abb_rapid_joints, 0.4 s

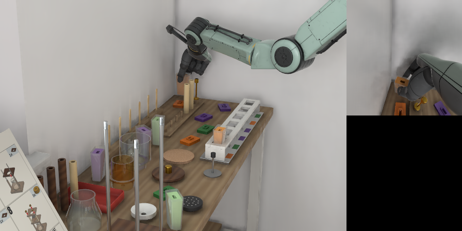R joints -29 37 61 -34 -70 92, 787 285 88, 33 28 -90, 65 -76 0, 11, tips 19 33 148, 21 74 150, 9 52 77, -13 49 69. Torso joints 653. Base. Camera -1054 955 681, 88 -30 -35, -32 -95 1
MoveAbsJ [-29.4,36.8,61.4,-34.1,-69.5,91.7], vmax, fine, tool0;
g_MoveTo 11.1;
Set_thumb [19.2,33.0,148.2];
Set_index [20.9,74.3,149.7];
Set_middle [8.6,52.2,77.3];
Set_ring [-13.3,49.5,69.3];
Set_torso [653.3];
Set_base [0.0,0.0,0.0];

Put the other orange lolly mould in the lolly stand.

MoveAbsJ [-29.5,37.4,71.1,-32.4,-78.3,85.8], vmax, fine, tool0;
g_MoveTo 0.0;
Set_thumb [20.4,47.0,144.5];
Set_index [22.8,61.0,145.9];
Set_middle [8.6,54.2,76.3];
Set_ring [-13.3,50.5,67.3];
Set_base [0.1,0.0,0.0];
